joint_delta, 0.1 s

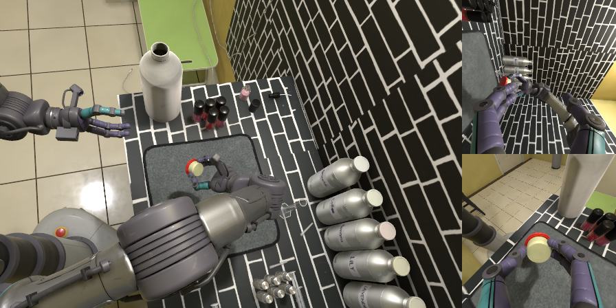R joints 126 28 -15 77 41 -76 -48, 366 -260 962, 6 75 -65, 100 -9 0, 23, tips 0 -19 96, 8 15 97, -8 17 97. L joints 124 0 41 120 150 -63 -23, 337 -110 1050, 54 -84 0, 0 0 100, 55, tips 0 33 96, 8 -33 97, -8 -33 97. Torso joints 330. Camera 192 -315 1545, 38 3 -92, 51 -84 19

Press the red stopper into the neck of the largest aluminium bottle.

R507539548508531445505485t500512496i500492498m500491497 L495485509473510514503499i500500499m500500499
